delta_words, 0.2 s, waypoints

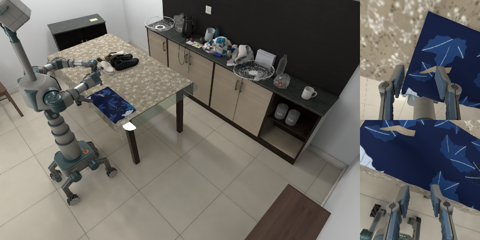R -827 1415 1639, 52 72 46, 84 -34 -41, 34. L -793 1382 1867, 0 100 0, 87 0 -48, 50. Base. Camera 2235, 0 71 70, 100 0 0

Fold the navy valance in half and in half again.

R left 13 down 6 away 15 tipnear 3 ccw 7 tipright 4 L right 9 down 3 away 10 cw 3 B500500500
